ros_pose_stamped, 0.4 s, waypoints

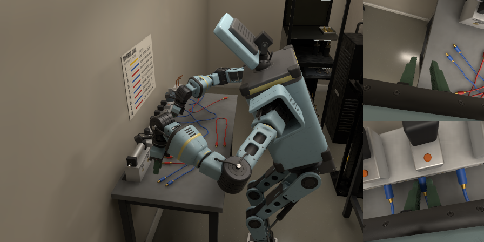R 608 -186 48, 42 1 -91, 1 -100 0, 13. L 486 446 187, 17 0 -99, 2 -100 0, 28. Base. Camera 148 1340 916, 22 -85 -48, -97 -23 -4
right_pose: {position: {x: 0.6079, y: -0.1862, z: 0.0475}, orientation: {x: -0.976, y: -0.006, z: -0.216, w: 0.002}}
right_gripper: {position: 0.0135}
left_pose: {position: {x: 0.4859, y: 0.4461, z: 0.1873}, orientation: {x: 0.996, y: 0.009, z: 0.084, w: 0.000}}
left_gripper: {position: 0.0283}
base: {forward: 0.0000, left: 0.0000, turn_left: 0.000}

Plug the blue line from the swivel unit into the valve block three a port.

right_pose: {position: {x: 0.6069, y: -0.1862, z: 0.0485}, orientation: {x: -0.976, y: -0.006, z: -0.217, w: 0.003}}
right_gripper: {position: 0.0284}
left_pose: {position: {x: 0.4856, y: 0.4461, z: 0.1873}, orientation: {x: 0.996, y: 0.009, z: 0.084, w: 0.000}}
base: {forward: -0.0005, left: 0.0000, turn_left: -0.001}
